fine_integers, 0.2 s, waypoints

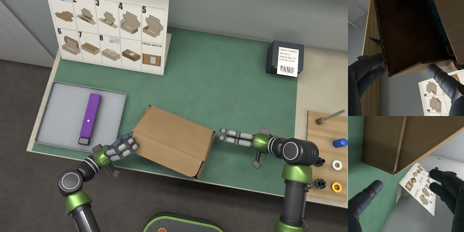R 591 -23 878, 12 93 -35, -25 36 90, 72, tips 0 -45 145, 12 44 147, -12 44 146. L 515 281 899, 62 -75 21, 51 19 -84, 67, tips 0 43 146, 12 -41 147, -12 -41 147. Base. Camera 391 128 1760, 25 4 -97, 19 -98 1
59076,-2265,87825,-2047,23900,16372,7219,0,-4515,14519,1152,4383,14656,-1151,4445,14627,51540,28103,89909,-1223,15466,-15731,6682,0,4274,14577,1152,-4134,14671,-1151,-4102,14668,0,0,0

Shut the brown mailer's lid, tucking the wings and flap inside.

60987,1891,86839,-3435,23769,16347,7237,0,-4443,14592,1152,4395,14649,-1151,4467,14623,51568,28084,89880,-1221,15449,-15756,6448,0,4267,14589,1151,-3742,14668,-1152,-4123,14670,5,-3,0
